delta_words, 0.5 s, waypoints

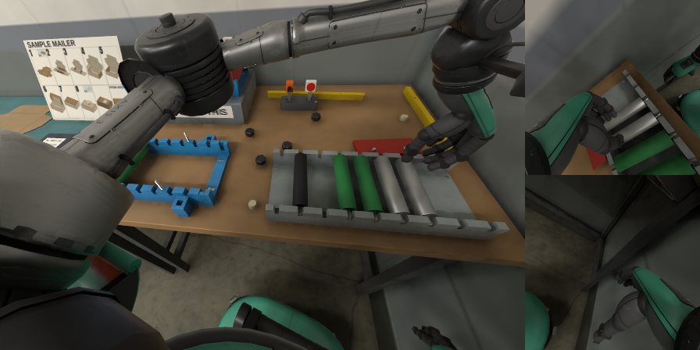R 325 642 -62, 0 100 0, 40 0 92, 96, tips 15 -12 123, 21 106 124, 4 106 125, -13 107 122, -28 104 102. L 274 272 239, -26 97 3, -96 -26 12, 34, tips 15 -22 125, 21 -71 125, 4 -71 125, -12 -71 121, -28 -74 110. Base. Head 24 42. Camera 1244, -6 78 63, 100 7 0

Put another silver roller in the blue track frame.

R right 0t500500500i500500500m500500500r500500500 L right 33 down 49 near 4 tipright 1 close 1t500500500i500500500m500500500r500500500l500500500 E499500
